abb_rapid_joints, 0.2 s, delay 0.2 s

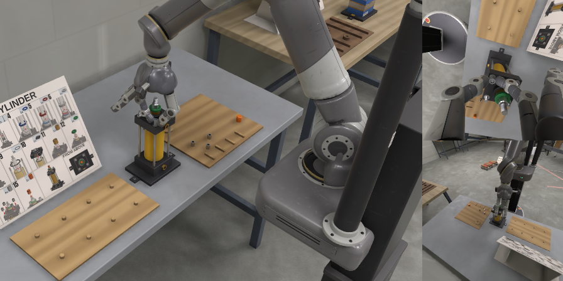R joints -24 26 -20 110 -3 55 -29, 559 63 219, -1 0 -100, 98 20 -1, 12, tips 0 -20 176, 30 116 165, 0 16 178, -30 120 160. Torso joints 829. Base. Camera -253 967 1101, 44 -65 -62, -78 -62 10
MoveAbsJ [-24.1,25.8,-20.3,109.9,-2.5,54.6,-28.9], vmax, fine, tool0;
g_MoveTo 12.2;
Set_thumb [0.0,-19.6,175.8];
Set_index [30.3,115.5,164.9];
Set_middle [0.0,15.9,178.3];
Set_ring [-30.3,120.4,160.3];
Set_torso [829.4];
Set_base [0.0,0.0,0.0];

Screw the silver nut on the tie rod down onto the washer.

MoveAbsJ [-15.8,24.5,-9.9,110.3,-8.9,53.4,-72.8], vmax, fine, tool0;
g_MoveTo 17.2;
Set_thumb [0.0,-20.3,175.9];
Set_index [30.3,123.1,158.5];
Set_middle [0.0,17.3,178.3];
Set_ring [-30.3,123.3,157.6];
